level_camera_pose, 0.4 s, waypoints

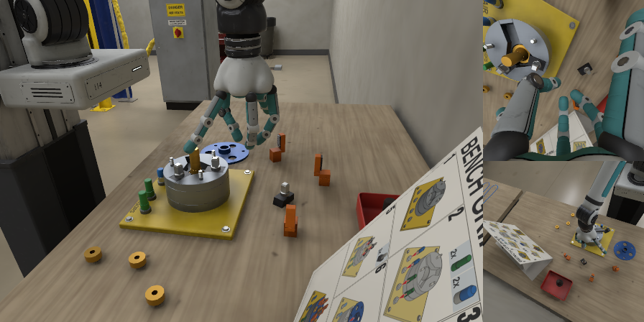R 1 243 565, 1 100 1, 75 0 -66, 25, tips 0 -21 147, 113 -37 129, 12 17 146, -12 17 147, -109 -35 133. Base. Camera 392, -2 46 89, 100 4 0
R500561391501600501575500434025t500500500i500500500m500500500r500500500l500500500 B500500500

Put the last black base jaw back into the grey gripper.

R518573393500600500592500462025i500500499l497499497
